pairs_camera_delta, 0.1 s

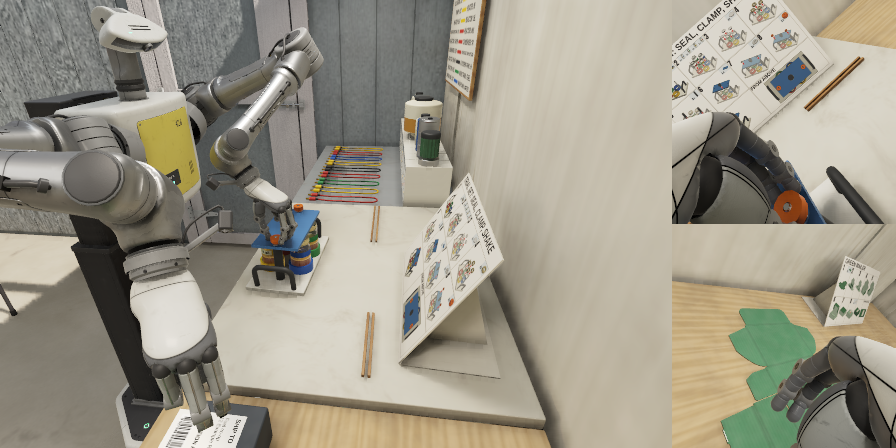R -152 196 425, 2 89 46, 45 40 -80, 40, tips 14 23 134, 26 79 135, 7 78 135, -11 44 71. L -153 32 916, 3 88 47, -95 -11 28, 23, tips 15 -30 135, 26 -70 136, 7 -71 136, -11 -43 71. Base. Camera 583, -2 -89 -46

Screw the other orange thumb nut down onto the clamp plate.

R: position x=+0 y=+0 z=+0 grip=+1 thumb thumb_x=+0 thumb_y=+0 thumb_z=+0 index index_x=+0 index_y=+0 index_z=+0 ring ring_x=+0 ring_y=+0 ring_z=-1 | L: position x=+0 y=-1 z=+1 rotation rx=+0.4 ry=+11.5 rz=+6.0 grip=-18 thumb thumb_x=+4 thumb_y=-32 thumb_z=-13 index index_x=-3 index_y=+17 index_z=-6 middle middle_x=-1 middle_y=+17 middle_z=-7 ring ring_x=+0 ring_y=+0 ring_z=-3 | base forward=+0 left=+0 turn_left=+0.0
